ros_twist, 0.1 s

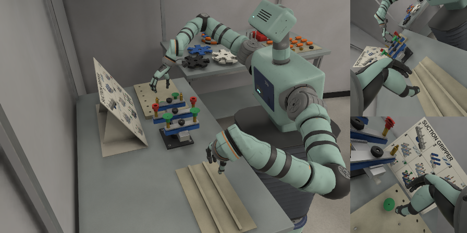R 537 -204 113, 0 0 -100, 94 34 0, 52, tips 13 7 105, 18 72 105, 3 71 105. L 442 356 140, 1 0 -100, -13 99 0, 36, tips 13 -15 104, 18 -64 105, 3 -63 105. Base. Camera 656 911 750, -13 -80 -58, -98 18 -3

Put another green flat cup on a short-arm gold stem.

right_twist: {linear: {x: -0.006, y: -0.006, z: -0.120}, angular: {x: 0.00, y: 0.00, z: 0.00}}
right_gripper: {position: 0.052}
right_thumb: {thumb_x: 0.000, thumb_y: 0.000, thumb_z: 0.000}
right_index: {index_x: 0.000, index_y: 0.000, index_z: 0.000}
right_middle: {middle_x: 0.000, middle_y: 0.000, middle_z: 0.000}
left_twist: {linear: {x: 0.000, y: 0.000, z: 0.000}, angular: {x: 0.00, y: 0.00, z: 0.00}}
left_gripper: {position: 0.036}
left_thumb: {thumb_x: 0.000, thumb_y: 0.000, thumb_z: 0.000}
left_index: {index_x: 0.000, index_y: 0.000, index_z: 0.000}
left_middle: {middle_x: 0.000, middle_y: 0.000, middle_z: 0.000}
cmd_vel: {linear: {x: 0.000, y: 0.000}, angular: {z: 0.00}}
